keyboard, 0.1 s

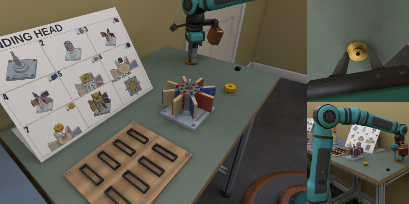R 154 387 851, 0 100 0, -9 0 100, 48. Camera 408, -3 59 81, 100 4 0

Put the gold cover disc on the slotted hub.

-
